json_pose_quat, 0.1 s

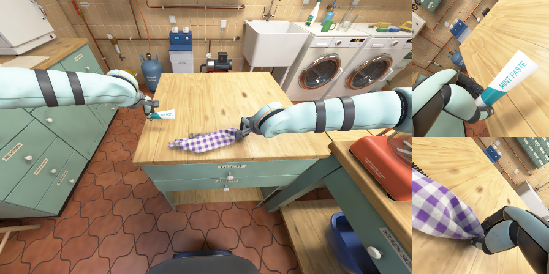R 567 -174 834, 3 0 -100, 100 0 3, 0, tips 13 36 103, 17 48 105, 3 50 105. L 651 189 869, -1 0 -100, -100 -6 1, 17, tips 13 -25 104, 18 -54 105, 3 -56 105. Base. Head -3 34. Camera 221 -5 1241, 64 -4 -77, -5 -100 1
{"right": {"position": [0.567, -0.174, 0.834], "rotation": [0.011, 0.706, 0.708, 0.011], "gripper": 0.000, "thumb": [0.013, 0.036, 0.103], "index": [0.017, 0.048, 0.105], "middle": [0.003, 0.050, 0.105]}, "left": {"position": [0.651, 0.189, 0.869], "rotation": [0.002, 0.727, -0.687, -0.002], "gripper": 0.017, "thumb": [0.013, -0.025, 0.104], "index": [0.018, -0.054, 0.105], "middle": [0.003, -0.056, 0.105]}, "base": [0.000, 0.000, 0.000], "head": [-0.052, 0.600]}

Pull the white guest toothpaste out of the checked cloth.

{"right": {"position": [0.567, -0.174, 0.836], "rotation": [0.011, 0.706, 0.708, 0.012], "thumb": [0.015, 0.048, 0.098], "index": [0.017, 0.037, 0.101], "middle": [0.004, 0.046, 0.103]}, "left": {"position": [0.686, 0.186, 0.870], "rotation": [-0.001, 0.717, -0.698, 0.001], "gripper": 0.003, "thumb": [0.014, -0.039, 0.100], "index": [0.018, -0.044, 0.102], "middle": [0.004, -0.051, 0.103]}, "head": [-0.052, 0.602]}
